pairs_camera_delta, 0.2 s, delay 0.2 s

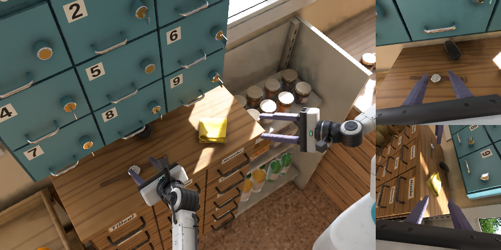R 247 4 1187, -85 -8 51, -12 -93 -35, 58. L -136 129 1118, -49 -22 85, 80 -51 33, 60. Camera 1074, -1 -56 -83

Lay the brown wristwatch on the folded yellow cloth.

R: position x=+4 y=-2 z=+1 rotation rx=+0.3 ry=+0.0 rz=-0.5 grip=+5 | L: position x=-7 y=+1 z=+9 rotation rx=-0.1 ry=-8.4 rz=-12.8 grip=+3
